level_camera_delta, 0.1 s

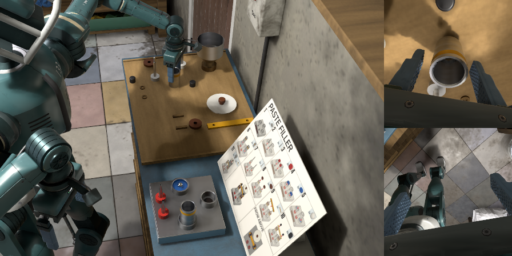R -227 838 567, 0 100 0, -30 0 -95, 110. L -30 1164 1452, -1 100 0, -33 0 -94, 64. Base. Camera 1227, 2 71 71, 100 -3 0

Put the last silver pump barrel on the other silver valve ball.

R500500500 L500500500501500501460
